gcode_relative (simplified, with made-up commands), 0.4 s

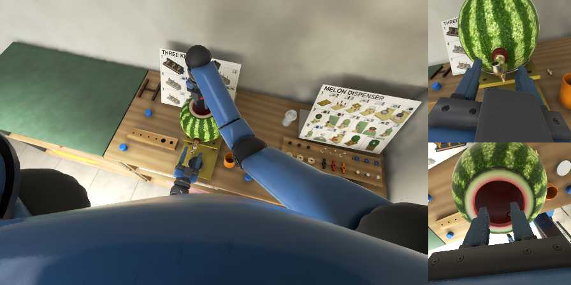R 546 96 314, 1 0 -100, -38 -93 0, 36. L 379 126 173, 99 -17 0, -15 -90 -40, 58. Base. Camera 89 6 962, 40 4 -91, 9 -100 0

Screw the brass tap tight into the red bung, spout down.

T2 G91 G1 X0.5 Y-0.3 Z0.4 A-19.9 B3.4 C-1.0 S17.7
